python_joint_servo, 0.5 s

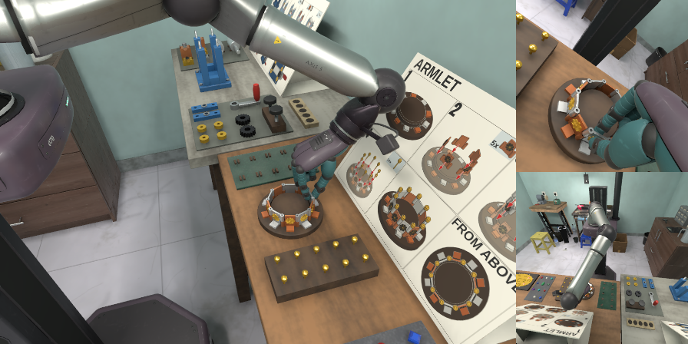R joints -19 92 -54 48 54 100 162, 552 -16 38, -5 0 -100, -100 8 5, 0, tips 15 38 124, 17 53 126, 6 45 63, -10 43 56, -22 42 51. Torso joints 807. Base. Camera 357 -486 525, 15 75 -64, 97 -24 -7
arm.servo_j([-0.334, 1.610, -0.945, 0.845, 0.935, 1.747, 2.833])
arm.gripper.move(0.000)
arm.move_thumb(0.015, 0.038, 0.124)
arm.move_index(0.017, 0.053, 0.126)
arm.move_middle(0.006, 0.045, 0.063)
arm.move_ring(-0.010, 0.043, 0.056)
arm.move_little(-0.022, 0.042, 0.051)
torso.move(0.807)
base.move(0.000, 0.000, 0.000)

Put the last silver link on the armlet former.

arm.servo_j([-0.330, 1.620, -0.940, 0.836, 0.937, 1.741, 2.837])
arm.move_thumb(0.017, 0.046, 0.122)
arm.move_index(0.018, 0.044, 0.123)
arm.move_ring(-0.010, 0.042, 0.056)
arm.move_little(-0.021, 0.042, 0.051)
